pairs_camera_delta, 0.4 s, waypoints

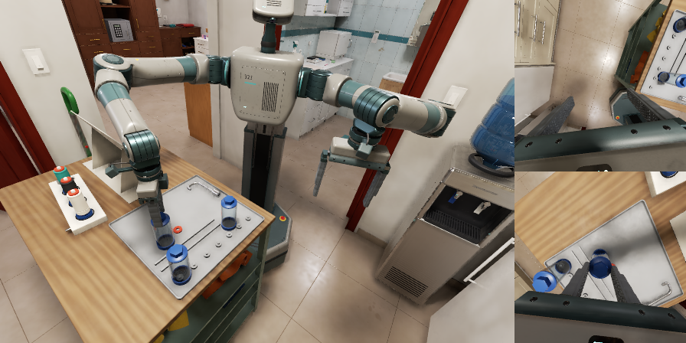R -313 142 748, -8 80 60, -21 -60 77, 52. L 235 69 660, -8 80 60, -97 -20 14, 128. Base. Camera 727, 8 -80 -60

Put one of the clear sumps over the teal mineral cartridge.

R: position x=+0 y=+1 z=+0 rotation rx=-0.1 ry=+0.0 rz=+0.0 grip=-20 | L: position x=+0 y=+0 z=+0 rotation rx=-0.1 ry=+0.0 rz=+0.0 | base forward=+0 left=+0 turn_left=+0.0
